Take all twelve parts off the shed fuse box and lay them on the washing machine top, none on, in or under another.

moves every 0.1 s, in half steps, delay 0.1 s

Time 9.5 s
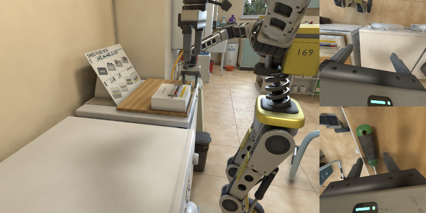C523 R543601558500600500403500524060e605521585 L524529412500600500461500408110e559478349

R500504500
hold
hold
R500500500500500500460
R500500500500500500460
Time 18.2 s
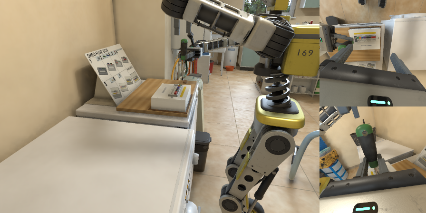C523 R526545509452506413412500548027e618532586 L523517485500600500451500413105e512488419

L505500532e514476519
L506500542500500500488e519470530
L508504558e525466543
L510504570500500500497e529472556
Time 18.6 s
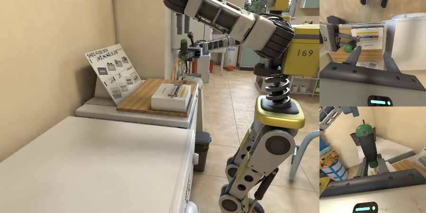C523 R526545509452506413412500548027e618532586 L524517491500600500451500413064e515484423

L513508573e526488563
L511512568502500501497
L507520554
L505528540500500500497
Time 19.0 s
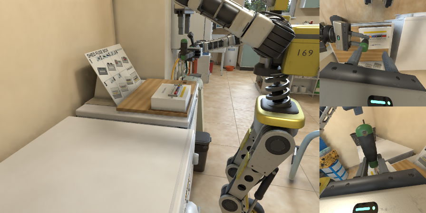C523 R526545509452506413412500548027e618532586 L526519507500600500452500413058e521482438

L503536526500500500500
L502540514
L501542504
L500538500
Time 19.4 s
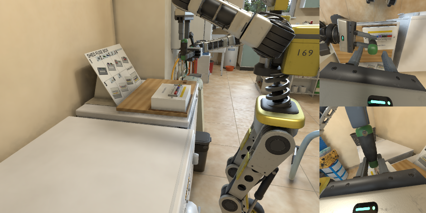C523 R526545509452506413412500548027e618532586 L527527512500600500451500413055e520485441

L499532498
L500524500
L500516500
L500510500
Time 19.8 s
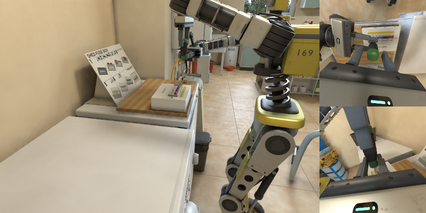C523 R526545509452506413412500548027e618532586 L527533512500600500452500413055e519488441

hold
L500502500
hold
hold
L500502500500500500494
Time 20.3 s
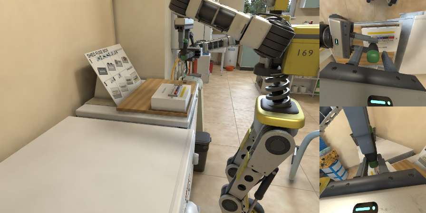C523 R526545509452506413412500548027e618532586 L527534512500600500452500413055e519488441

L502506499500500500490
L502514499
L501518498
L501522498
